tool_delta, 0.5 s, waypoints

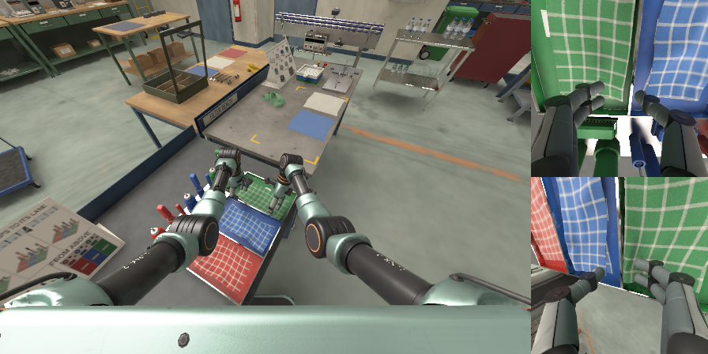R 36 710 368, -27 89 -38, 42 46 78, 42, tips 0 -30 146, 12 29 147, -12 29 146. L -121 713 458, 6 100 -5, -47 -1 -88, 42, tips 0 30 145, 12 -29 147, -12 -29 147. Base. Head 0 52. Camera 775, 0 79 61, 100 0 0

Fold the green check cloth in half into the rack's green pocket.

R500499498501500500506t500496500i500504500m500504500 L500501497500500500505t500504500i500496500m500496500 B500500500 E500501
